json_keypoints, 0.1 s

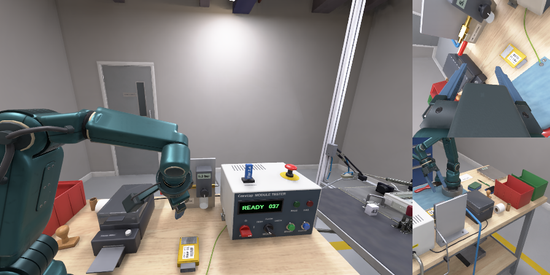R 268 -42 1088, 30 53 -79, -16 -79 -59, 68. Camera 71 -339 1360, 74 64 -23, 65 -76 0
{"arm": {"points": [231.3, -105.4, 1183.5, 274.7, -7.3, 1114.0, 260.7, -77.2, 1062.3]}}

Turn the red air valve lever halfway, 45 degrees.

{"arm": {"points": [230.7, -99.0, 1155.0, 284.9, 4.0, 1103.9, 271.0, -52.9, 1043.6]}}
